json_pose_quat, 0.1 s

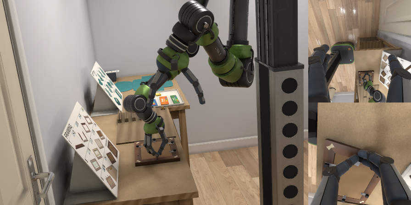R 417 61 849, -1 5 -100, 91 41 1, 2, tips 0 -10 145, 12 5 145, -12 12 146. L 358 497 1192, 2 2 -100, 99 -14 2, 126, tips 0 75 145, 12 -74 147, -12 -74 147. Base. Camera 451 1565 1502, -3 -96 -28, -99 6 -11
{"right": {"position": [0.417, 0.061, 0.849], "rotation": [0.015, -0.545, -0.838, -0.017], "gripper": 0.002, "thumb": [0.000, -0.010, 0.145], "index": [0.012, 0.005, 0.145], "middle": [-0.012, 0.012, 0.146]}, "left": {"position": [0.358, 0.497, 1.192], "rotation": [0.000, -0.755, -0.656, -0.014], "gripper": 0.126, "thumb": [0.000, 0.075, 0.145], "index": [0.012, -0.074, 0.147], "middle": [-0.012, -0.074, 0.147]}, "base": [0.000, 0.000, 0.000]}

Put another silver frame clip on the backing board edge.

{"right": {"position": [0.417, 0.062, 0.845], "gripper": 0.000, "thumb": [0.000, -0.007, 0.144], "middle": [-0.012, 0.006, 0.144]}, "left": {"rotation": [0.000, -0.755, -0.656, -0.013]}}
